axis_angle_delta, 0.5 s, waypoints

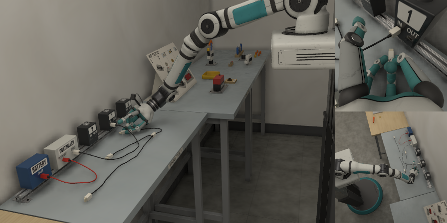R 787 -82 17, 64 58 -51, 9 -71 -70, 69, tips 0 -91 147, -13 4 122, 9 13 147, 13 -17 92, -15 -5 147. Base. Camera 179 1300 610, 27 -91 -33, -96 -26 -7

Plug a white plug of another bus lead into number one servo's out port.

position: 0.0 0.0 0.1; gripper: 5.3; index: -0.1 0.0 -0.1; middle: -0.5 -0.8 -0.2; ring: 0.0 0.0 0.1; little: 1.0 0.3 -0.1
base: 0.0 0.0 0.0
